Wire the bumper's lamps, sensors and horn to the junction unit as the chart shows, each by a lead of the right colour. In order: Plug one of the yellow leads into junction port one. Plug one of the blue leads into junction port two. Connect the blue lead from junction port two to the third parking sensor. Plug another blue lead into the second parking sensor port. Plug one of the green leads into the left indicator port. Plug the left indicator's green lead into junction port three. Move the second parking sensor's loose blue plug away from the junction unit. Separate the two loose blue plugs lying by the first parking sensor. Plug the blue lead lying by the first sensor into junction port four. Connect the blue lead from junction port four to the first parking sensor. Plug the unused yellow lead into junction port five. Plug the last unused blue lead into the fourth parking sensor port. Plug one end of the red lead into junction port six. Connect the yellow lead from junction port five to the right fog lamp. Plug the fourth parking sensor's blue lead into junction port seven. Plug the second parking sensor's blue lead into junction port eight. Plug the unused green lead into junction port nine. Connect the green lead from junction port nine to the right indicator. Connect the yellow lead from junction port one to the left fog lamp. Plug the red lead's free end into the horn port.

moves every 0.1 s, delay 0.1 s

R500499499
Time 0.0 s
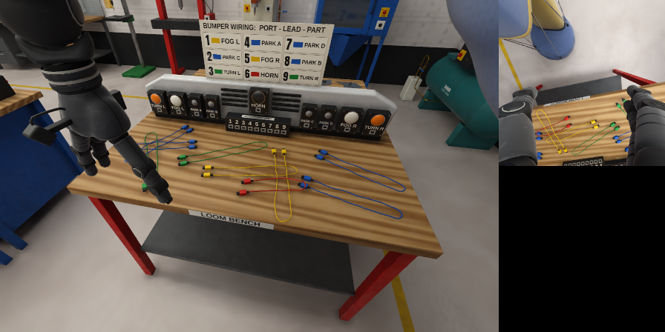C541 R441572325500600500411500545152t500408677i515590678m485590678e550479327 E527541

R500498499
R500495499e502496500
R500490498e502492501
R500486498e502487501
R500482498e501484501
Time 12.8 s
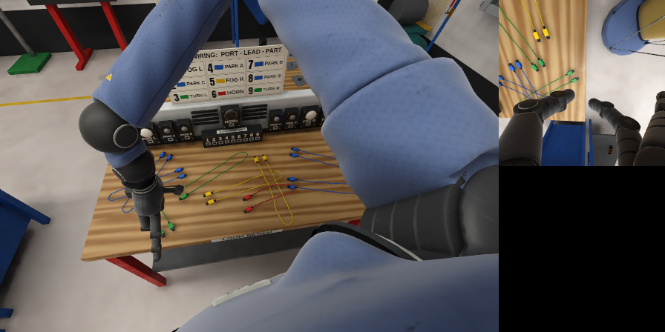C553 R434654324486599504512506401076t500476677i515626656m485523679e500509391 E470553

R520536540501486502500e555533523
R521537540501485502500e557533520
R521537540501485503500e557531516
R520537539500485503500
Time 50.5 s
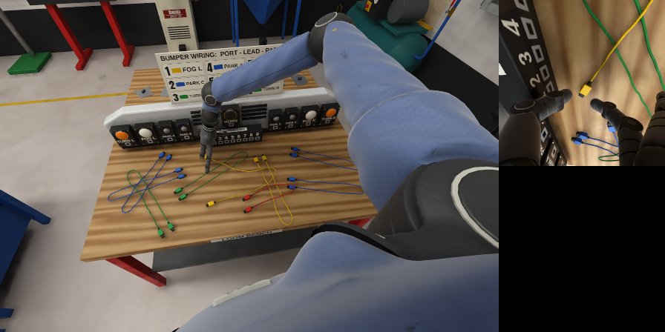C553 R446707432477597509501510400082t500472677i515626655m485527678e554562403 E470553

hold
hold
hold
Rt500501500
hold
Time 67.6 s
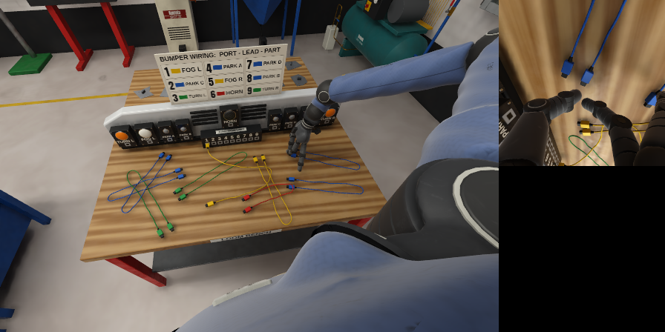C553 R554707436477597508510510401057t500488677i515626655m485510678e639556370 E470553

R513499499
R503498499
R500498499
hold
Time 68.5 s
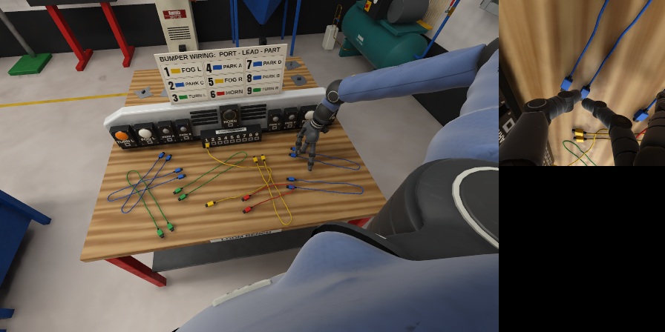C553 R562708436476597506515510402060t500486677i515626655m485512678e642556367 E470553

Rm500507500
hold
hold
hold
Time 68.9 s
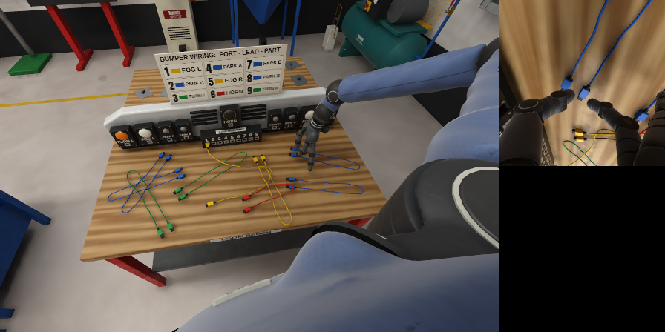C553 R562708436476597506515510402075t500476677i515626655m485521678e642556367 E470553

hold
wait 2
R503506493
R506514489
R504516491
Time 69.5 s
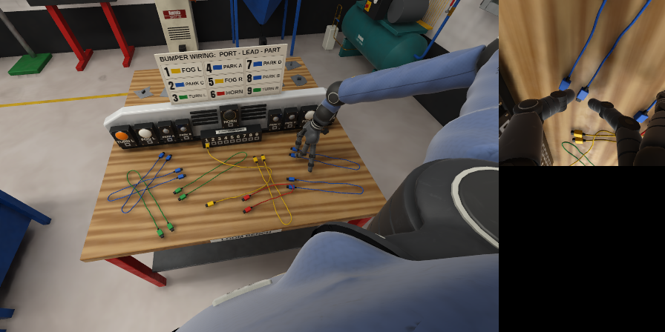C553 R563710434477597506515510402075t500476677i515626655m485522678e642556367 E470553

R499514496
R494508500
R492504501e489501510
R493500500
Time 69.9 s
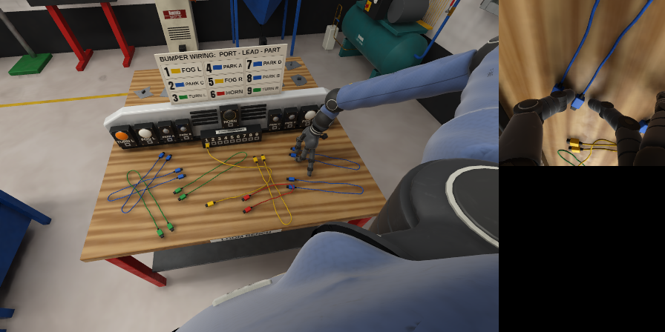C553 R562715434476597506515510402075t500476677i515626655m485522678e640559368 E470553

Rm500501501
Rm500502501
Rm500503501
Rt500508500m500499501
Rm500492501
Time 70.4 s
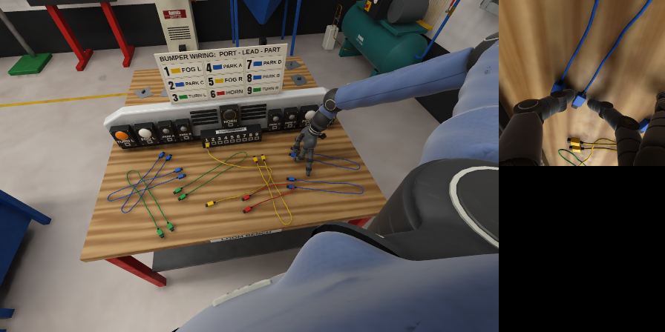C553 R561715434476597506515510402074t500476677i515626655m485521678e639558370 E470553

Rt500509500
Rt500510499m500492501
Rt500510498m500491500
Rt500510497m500489498
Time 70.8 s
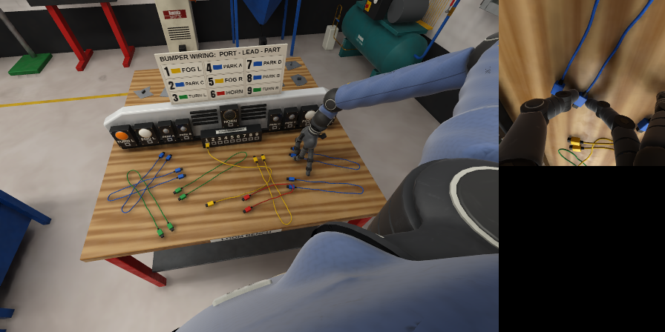C553 R561715434476597506515510402065t500484678i515626655m485517680e639558370 E470553

Rt500509496m500488496
R499501499t500508495m500488495
Rt500507494m500490495
Rt500506494m500491496
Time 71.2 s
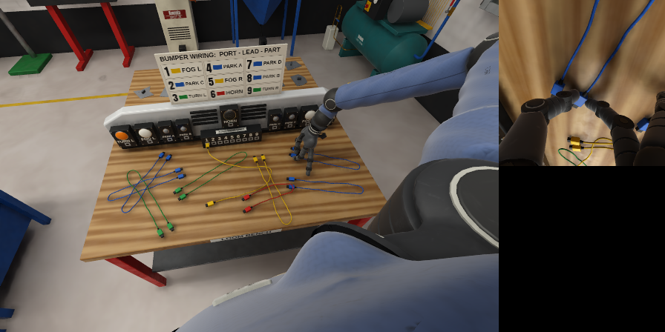C553 R561715434476597506515509402064t500485677i515626655m485516680e639558370 E470553

Rm500491496
Rt500506497m500489495
Rt500506500m500488495
R500498499
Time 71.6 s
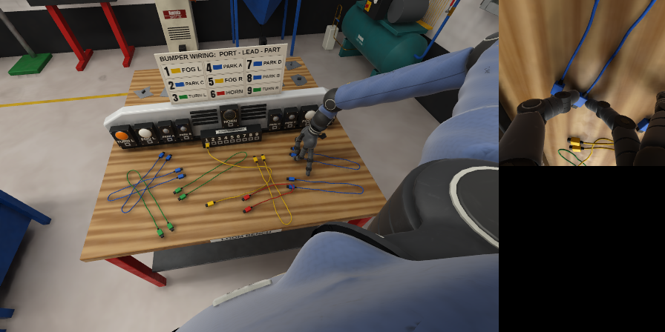C553 R561715434476597506515509402064t500484674i515626655m485516678e639558370 E470553

R500489499
R499480498
R499475498
R499475498
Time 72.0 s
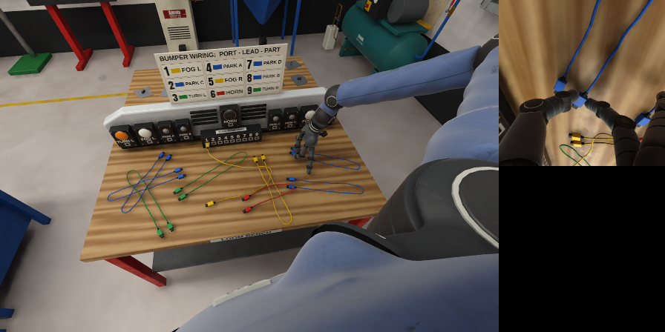C553 R561710434477597506515510402065t500484677i515626655m485516678e641557368 E470553

R499483499
hold
hold
hold
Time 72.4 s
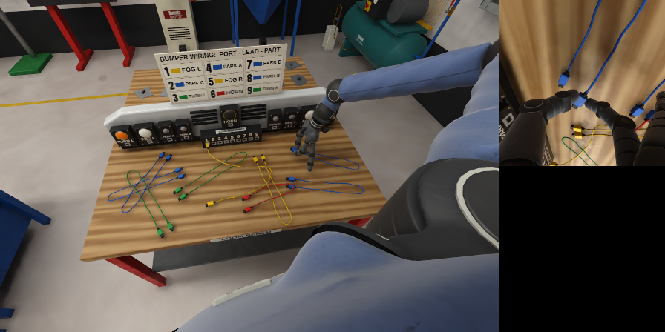C553 R560705434476597506515510402065t500484677i515626655m485516678e643555366 E470553

hold
R488497497500504500500
R474496496500509500500
R458495494500513499500
